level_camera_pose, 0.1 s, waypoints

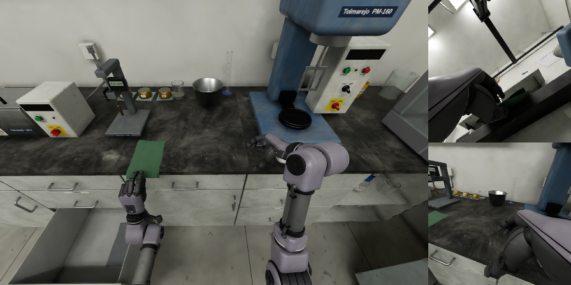R 136 439 362, -52 84 12, -1 -15 99, 78, tips 15 0 125, 25 93 126, 5 93 125, -11 40 66, -27 38 59. L -279 544 353, 0 -28 96, 0 96 28, 18, tips 15 -30 125, 22 -64 125, 5 -62 125, -11 -40 66, -27 -38 59. Base. Head 0 46. Camera 1370, 0 72 70, 100 0 0
R534610341448584512499485599078t500500500i500500500m500500500r500500500l500500500 L430636338500472596500596528018t500500500i500500500m500500500r500500500l500500500 B500500500 E500500

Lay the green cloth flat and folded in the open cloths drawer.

Ri500501500 L430637339500472596500596528009t500495500i500504500m500505500 B501500500
